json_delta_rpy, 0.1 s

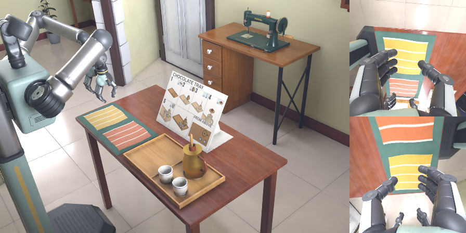R 467 86 929, 0 -1 -100, -100 2 0, 45, tips 0 -32 145, 23 31 147, 0 31 147, -23 31 147. L 473 241 923, -2 -1 -100, 100 0 -2, 45, tips 0 32 145, 23 -31 147, 0 -31 146, -23 -31 146. Base. Camera -234 -1592 1883, 47 70 -53, 80 -60 -8

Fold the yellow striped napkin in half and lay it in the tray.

{"right": {"position": {"x": -2.4, "y": -0.2, "z": -21.5}, "grip": 0.37}, "left": {"position": {"x": -2.9, "y": 0.6, "z": -21.1}}}
